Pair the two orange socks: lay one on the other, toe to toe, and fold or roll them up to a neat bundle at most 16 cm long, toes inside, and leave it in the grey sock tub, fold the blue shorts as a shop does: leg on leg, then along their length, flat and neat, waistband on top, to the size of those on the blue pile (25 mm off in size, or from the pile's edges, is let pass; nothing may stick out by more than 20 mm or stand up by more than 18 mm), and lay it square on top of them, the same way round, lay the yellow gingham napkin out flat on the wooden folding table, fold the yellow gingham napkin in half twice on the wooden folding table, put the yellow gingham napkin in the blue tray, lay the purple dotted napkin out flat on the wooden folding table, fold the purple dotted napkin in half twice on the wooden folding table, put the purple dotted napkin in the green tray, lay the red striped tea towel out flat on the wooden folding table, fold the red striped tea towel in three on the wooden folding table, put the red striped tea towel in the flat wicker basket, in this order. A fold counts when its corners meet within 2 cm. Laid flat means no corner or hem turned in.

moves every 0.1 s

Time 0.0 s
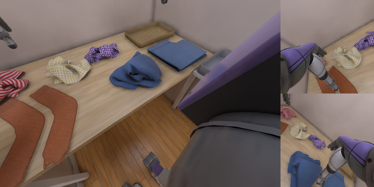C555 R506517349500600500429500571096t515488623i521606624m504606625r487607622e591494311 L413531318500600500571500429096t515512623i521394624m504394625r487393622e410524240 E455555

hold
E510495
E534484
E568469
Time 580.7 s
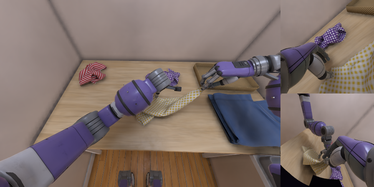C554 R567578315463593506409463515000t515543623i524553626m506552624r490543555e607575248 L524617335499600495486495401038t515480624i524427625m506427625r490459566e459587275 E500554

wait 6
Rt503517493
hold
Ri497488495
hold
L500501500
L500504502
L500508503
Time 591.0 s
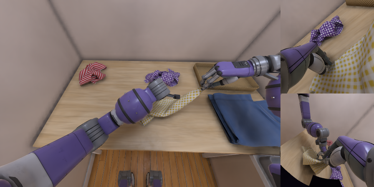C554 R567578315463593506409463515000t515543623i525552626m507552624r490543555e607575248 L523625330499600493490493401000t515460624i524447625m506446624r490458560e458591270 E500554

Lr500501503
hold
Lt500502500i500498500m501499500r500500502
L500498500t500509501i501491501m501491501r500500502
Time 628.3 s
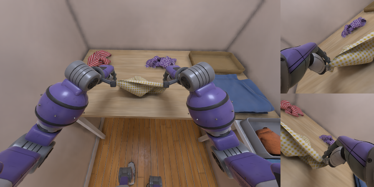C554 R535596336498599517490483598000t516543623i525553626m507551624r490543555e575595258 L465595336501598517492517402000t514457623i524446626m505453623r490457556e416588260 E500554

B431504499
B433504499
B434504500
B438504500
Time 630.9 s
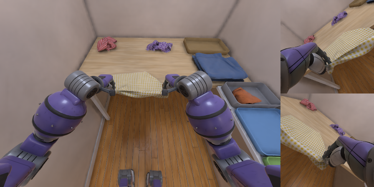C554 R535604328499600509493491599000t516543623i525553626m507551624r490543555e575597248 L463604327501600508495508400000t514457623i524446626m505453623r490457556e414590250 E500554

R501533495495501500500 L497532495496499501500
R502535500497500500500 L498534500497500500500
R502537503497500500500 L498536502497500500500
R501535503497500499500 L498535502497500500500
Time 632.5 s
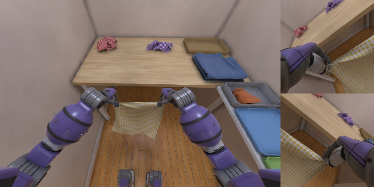C554 R535628327499600500494500600000t516543623i525553626m507551624r490543555e574600240 L462628326500600500496500400000t515457622i524445626m505453623r490457556e416594242 E500554

hold
hold
hold
hold
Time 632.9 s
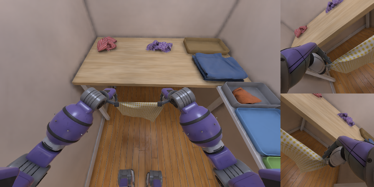C554 R535628327499600500494500600000t516543623i525553626m507551624r490543555e574600240 L462628326500600500496500400000t515457622i524445626m505453623r490457556e416594242 E500554

hold
hold
hold
hold
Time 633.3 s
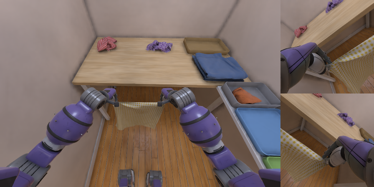C554 R535628327499600500494500600000t516543623i525553626m507551624r490543555e574600240 L462628326500600500496500400000t515457622i524445626m505453623r490457556e416594242 E500554

hold
hold
hold
hold
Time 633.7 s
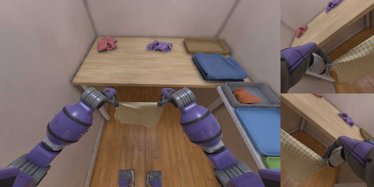C554 R535628327499600500494500600000t516543623i525553626m507551624r490543555e574600240 L462628326500600500496500400000t515457622i524445626m505453623r490457556e416594242 E500554

hold
hold
hold
hold
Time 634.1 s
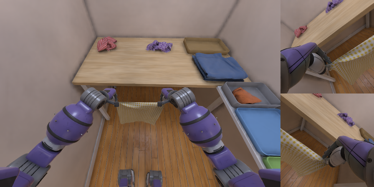C554 R535628327499600500494500600000t516543623i525553626m507551624r490543555e574600240 L462628326500600500496500400000t515457622i524445626m505453623r490457556e416594242 E500554

hold
hold
hold
hold
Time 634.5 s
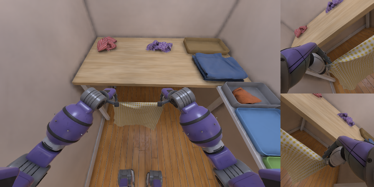C554 R535628327499600500494500600000t516543623i525553626m507551624r490543555e574600240 L462628326500600500496500400000t515457622i524445626m505453623r490457556e416594242 E500554

hold
hold
hold
hold
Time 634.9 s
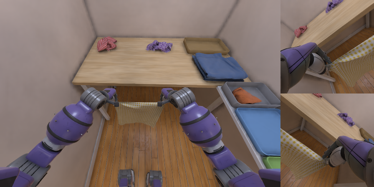C554 R535628327499600500494500600000t516543623i525553626m507551624r490543555e574600240 L462628326500600500496500400000t515457622i524445626m505453623r490457556e416594242 E500554

hold
hold
hold
hold
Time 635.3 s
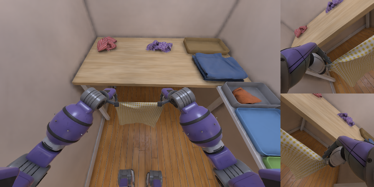C554 R535628327499600500494500600000t516543623i525553626m507551624r490543555e574600240 L462628326500600500496500400000t515457622i524445626m505453623r490457556e416594242 E500554

hold
hold
hold
hold
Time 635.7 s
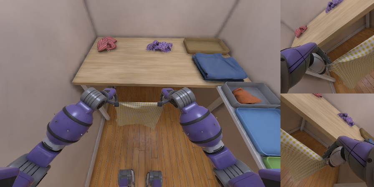C554 R535628327499600500494500600000t516543623i525553626m507551624r490543555e574600240 L462628326500600500496500400000t515457622i524445626m505453623r490457556e416594242 E500554

hold
hold
hold
hold
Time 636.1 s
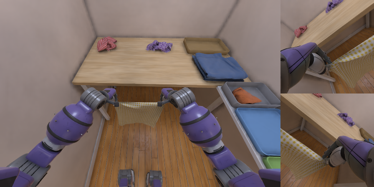C554 R535628327499600500494500600000t516543623i525553626m507551624r490543555e574600240 L462628326500600500496500400000t515457622i524445626m505453623r490457556e416594242 E500554

hold
hold
hold
hold
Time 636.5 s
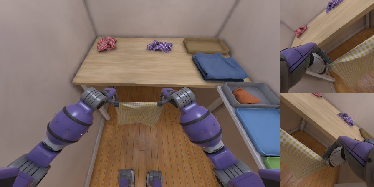C554 R535628327499600500494500600000t516543623i525553626m507551624r490543555e574600240 L462628326500600500496500400000t515457622i524445626m505453623r490457556e416594242 E500554

hold
hold
hold
hold
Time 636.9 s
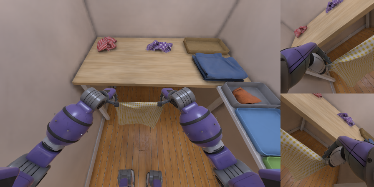C554 R535628327499600500494500600000t516543623i525553626m507551624r490543555e574600240 L462628326500600500496500400000t515457622i524445626m505453623r490457556e416594242 E500554

hold
hold
hold
hold
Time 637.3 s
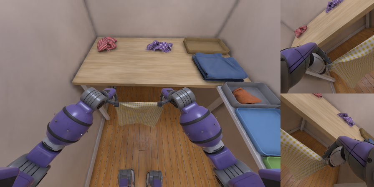C554 R535628327499600500494500600000t516543623i525553626m507551624r490543555e574600240 L462628326500600500496500400000t515457622i524445626m505453623r490457556e416594242 E500554

hold
hold
hold
hold
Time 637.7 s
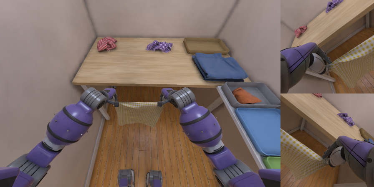C554 R535628327499600500494500600000t516543623i525553626m507551624r490543555e574600240 L462628326500600500496500400000t515457622i524445626m505453623r490457556e416594242 E500554

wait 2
R501498501 L498499501
R498493504 L496494503
R494488509501500499500 L492488506501500500500
R490481514502500499500 L487481509502500500500
